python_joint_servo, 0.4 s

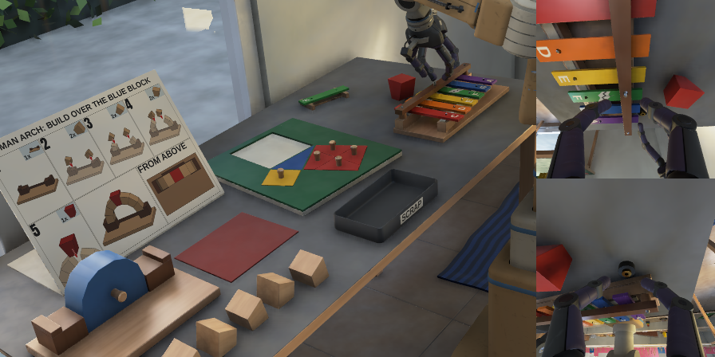R joints 105 6 -144 50 -61 65 -106, 443 -219 42, -38 20 -90, -46 -89 0, 44, tips 0 -31 146, 0 30 146. L joints 107 -9 -105 73 -56 21 -5, 399 -80 93, -3 -34 -94, 100 -7 0, 41, tips 0 29 146, 0 -29 146. Torso joints 380. Base. Camera -377 1477 749, 58 -67 -46, -79 -60 -13
right.servo_j([1.831, 0.099, -2.509, 0.876, -1.057, 1.133, -1.855])
right.gripper.move(0.044)
right.move_thumb(0.000, -0.031, 0.146)
right.move_index(0.000, 0.030, 0.146)
left.servo_j([1.875, -0.155, -1.835, 1.279, -0.986, 0.363, -0.087])
left.gripper.move(0.041)
left.move_thumb(0.000, 0.029, 0.146)
left.move_index(0.000, -0.029, 0.146)
torso.move(0.380)
base.move(0.000, 0.000, 0.000)

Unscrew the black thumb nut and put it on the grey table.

right.servo_j([1.791, 0.068, -2.521, 0.787, -1.111, 1.180, -1.937])
left.gripper.move(0.042)
left.move_thumb(0.000, 0.029, 0.145)
